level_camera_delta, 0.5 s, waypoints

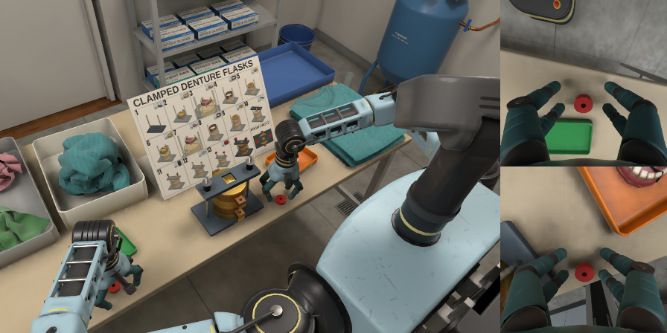R 144 876 702, 0 100 0, 98 0 18, 45, tips 19 -31 131, 19 31 131, -19 31 131, -19 -31 131. L -253 872 391, 0 100 -1, -67 0 -74, 60, tips 19 37 131, 19 -40 131, -19 -37 131, -19 38 131. Base. Camera 900, 5 74 67, 100 -7 0

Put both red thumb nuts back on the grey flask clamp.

R500506500500500500501t500500500i500500499m500500499r500501500 L500511500500500500480t500493500i500510500m500508500r500491500 B500500500
